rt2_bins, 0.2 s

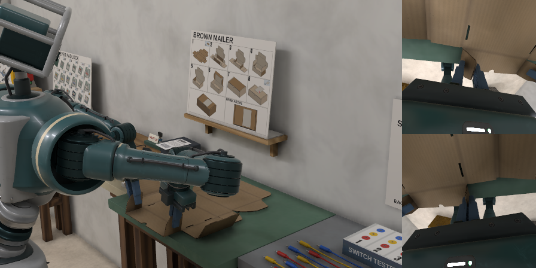R 379 -109 42, 0 22 -98, -1 -98 -22, 2. L 379 96 42, 0 -22 -98, 0 -98 22, 21. Base. Camera -481 -1338 768, 59 75 -30, 78 -62 -2

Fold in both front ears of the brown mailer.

0 128 139 129 138 127 130 176 128 118 130 118 129 128 175 128 128 128
